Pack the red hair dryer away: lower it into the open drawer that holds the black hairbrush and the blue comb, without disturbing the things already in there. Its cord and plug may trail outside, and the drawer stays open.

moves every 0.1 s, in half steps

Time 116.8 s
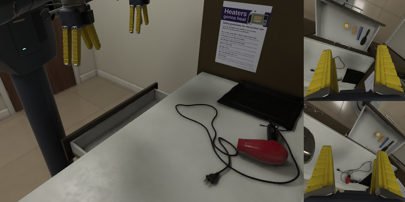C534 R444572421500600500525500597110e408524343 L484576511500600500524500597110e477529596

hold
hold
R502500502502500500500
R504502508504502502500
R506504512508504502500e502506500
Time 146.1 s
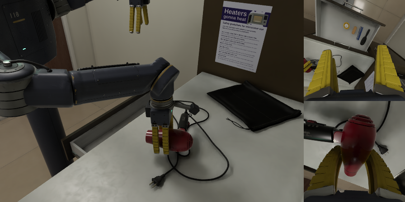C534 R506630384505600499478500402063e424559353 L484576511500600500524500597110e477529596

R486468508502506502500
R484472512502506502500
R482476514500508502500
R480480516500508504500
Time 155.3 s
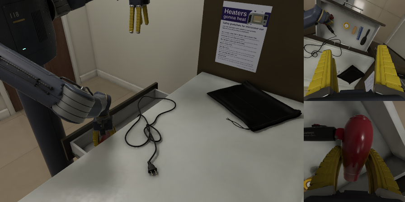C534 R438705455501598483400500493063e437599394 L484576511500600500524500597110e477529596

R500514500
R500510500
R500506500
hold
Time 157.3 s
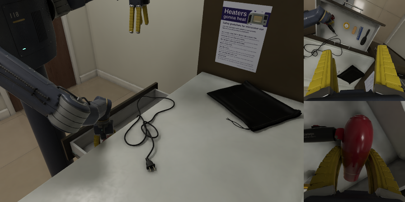C534 R438711456501598482400500493063e432607393 L484576511500600500524500597110e477529596

R500498500
hold
hold
hold
hold
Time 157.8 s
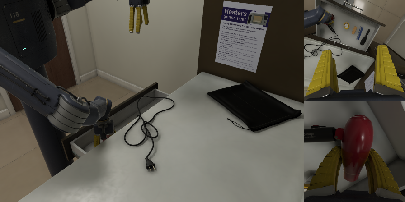C534 R438711456501598483400500493063e432607393 L484576511500600500524500597110e477529596

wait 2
R500500500
R500502500
hold
R500504500
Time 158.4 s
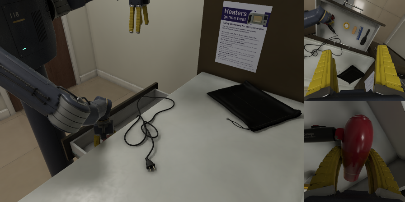C534 R438711456501598482400500493063e432607393 L484576511500600500524500597110e477529596

hold
hold
R500498500500500500500
hold
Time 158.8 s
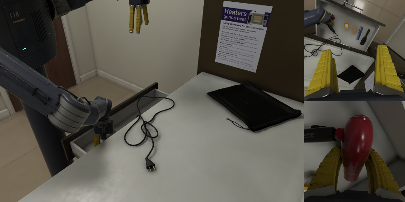C534 R438711456501598482400500493063e432607393 L484576511500600500524500597110e477529596

hold
hold
hold
R500500500500500500514
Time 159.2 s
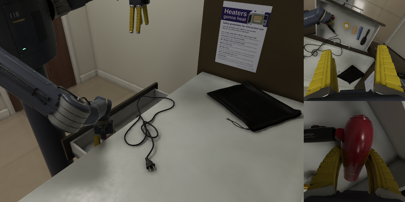C534 R438711456502598482400500493063e432607393 L484576511500600500524500597110e477529596

R500500500500500500508
hold
hold
hold
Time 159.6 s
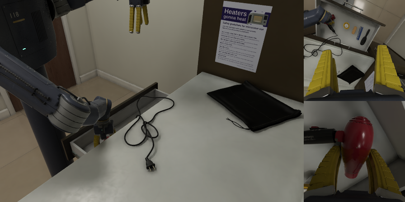C534 R438711456502598482400500493074e432607393 L484576511500600500524500597110e477529596

hold
R500500500500500500518
hold
hold
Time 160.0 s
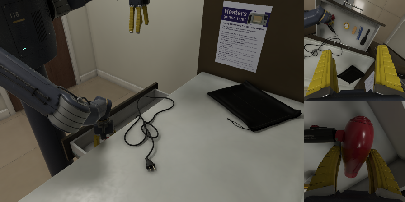C534 R438711456502598482400500493077e432607393 L484576511500600500524500597110e477529596

hold
hold
hold
R500498500
R500492500
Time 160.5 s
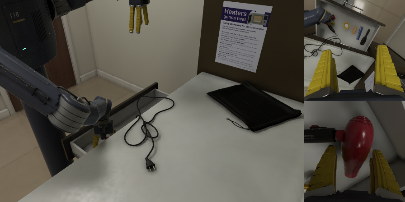C534 R438711456502598482400500493092e432607393 L484576511500600500524500597110e477529596

R500484500
R500476500
R500470500
R500464500
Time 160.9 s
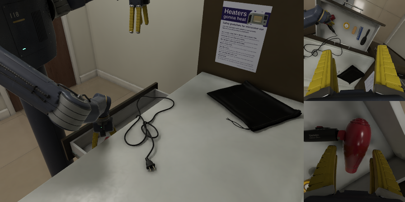C534 R438706456502598482400501493092e434604392 L484576511500600500524500597110e477529596

R498458500
R496452500
R498448498502500502500
R498444498
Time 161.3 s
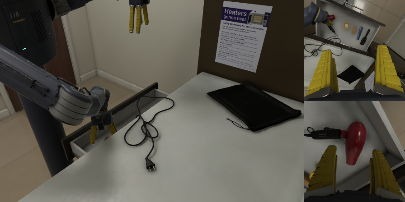C534 R437696456502599483400500493092e437597390 L484576511500600500524500597110e477529596

R498438498
R496434498502498500500
R494430496504496502500
R494426494506496502500
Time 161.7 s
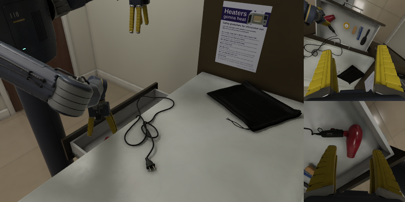C534 R437681455502599485400500492092e440586386 L484576511500600500524500597110e477529596

R492424492506498502505
R492424488508498502500
R494422486508496502507e493444460
R494422482508494502500
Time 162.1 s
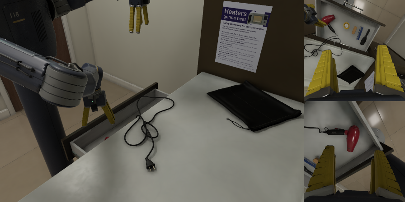C534 R435664453502600491401501489100e440573378 L484576511500600500524500597110e477529596

R494426480508494502504
R493426478506496502500
R493428476506496502504
R495430474506496502500
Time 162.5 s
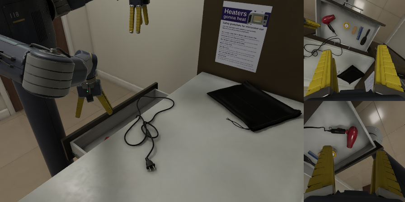C534 R433648448501600497401501486107e436559369 L484576511500600500524500597110e477529596

R495432470506498502503e471450453
R495434468504498502500
R495438464
R497438462
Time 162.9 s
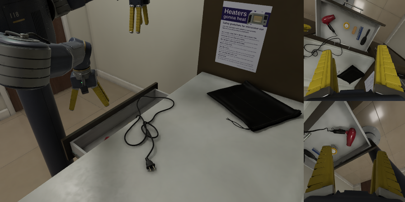C534 R432633441501600500401501484110e429547359 L484576511500600500524500597110e477529596

R497440460
R497446458
R499452458
R499458458
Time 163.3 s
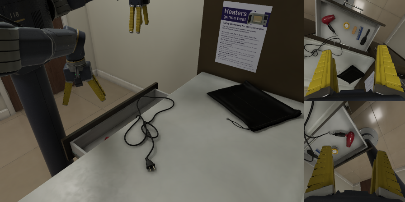C534 R432621432501600500401501484110e420536350 L484576511500600500524500597110e477529596

R499462460
R501466460
R503470462
R503474466e461492471
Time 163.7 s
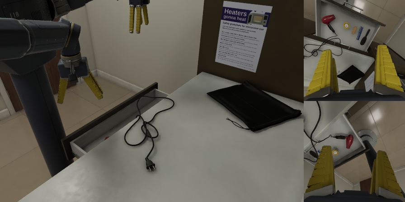C534 R432613423501600500401501484110e411530343 L484576511500600500524500597110e477529596

R503478468
R503482470
R503484474
R502488480
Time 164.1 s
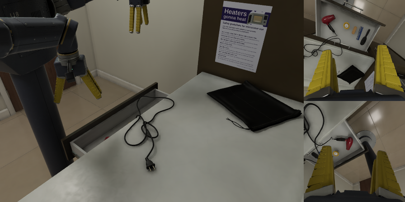C534 R433609417500600500401500484110e404529338 L484576511500600500524500597110e477529596

R502490484500500500500
hold
hold
R500500500
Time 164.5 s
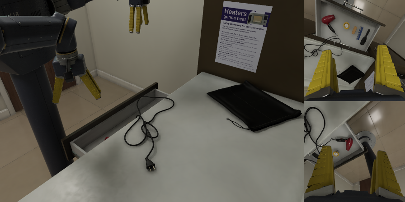C534 R433608415500600500401500484110e401528337 L484576511500600500524500597110e477529596

hold
L502500498
L512502496500496500500
L522504491500490500500
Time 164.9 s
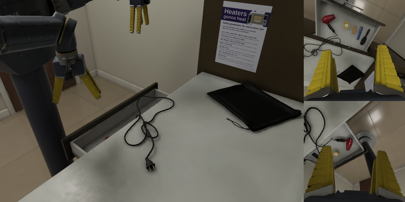C534 R433608415500600500401500484110e401528337 L485577510500600500523500597110e477529596

L530506489500488500500
L536506485500484500500
L542508483500482498500
L550510481498478498500
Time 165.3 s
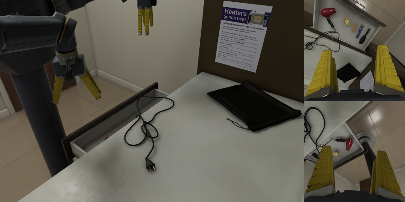C534 R433608415500600500401500484110e401528337 L493578507500600500512500599110e479529592

L555510477498476498500
L561510474498474496500
L563512474496470496500
L565514476494470494497
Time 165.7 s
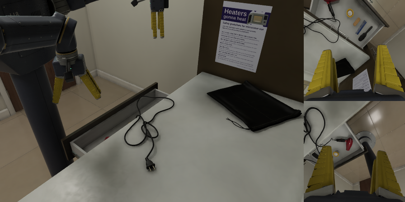C534 R433608415500600500401500484110e401528337 L506580502501600498491502600110e483531586

L565514474494470494500
L561514472494470494496
L561516475492470494506
L559516477492470494500
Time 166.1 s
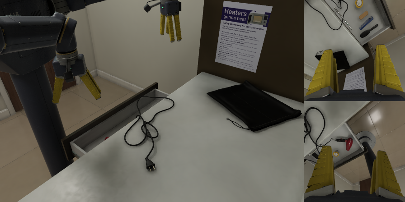C534 R433608415500600500401500484110e401528337 L519584497505600494469507595106e486535580

L557516477492470494500
L555516477490470494500
L555518479488470494500
L555518479488470492500
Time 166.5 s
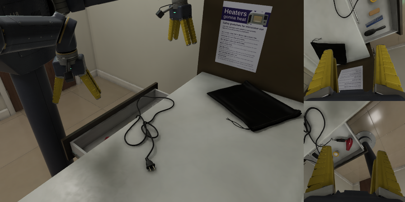C534 R433608415500600500401500484109e401528337 L532587492510599489449514585106e488539575

L553518477488470492503
L551518477488470494497
L551520479488472494500e510536480
L549522479486472494500
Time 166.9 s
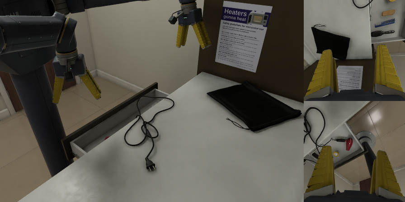C534 R433608415500600500401500484110e401528337 L544591487517597484432523570109e491546570

L548522481486470496500
L546520483486470496500
L544520481484472496500
L544520483484472496500
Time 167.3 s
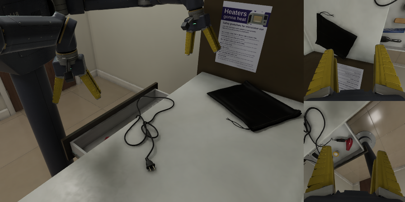C534 R433608415500600500401500484110e401528337 L554596483523595478419531550103e492552566

L542520485484472496500
L540522483482472496497
L540524483482472496500
L538524485484472498500
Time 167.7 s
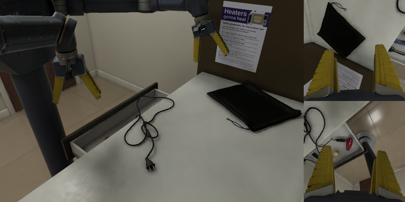C534 R433608415500600500401500484110e401528337 L563601479529591472411537527103e492559563

L536524485482474500500
L536524483482474500500
L534526487482474500500
L532526487482474500500
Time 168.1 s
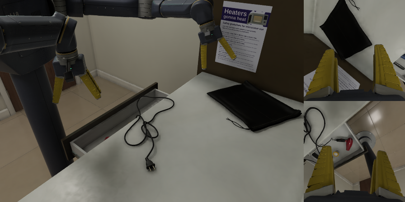C534 R433608415500600500401500484110e401528337 L570606476534588467407538504101e492566559

L530528489482474500500
L528528487482474502497
L528526487482474504500
L526528489482474504496
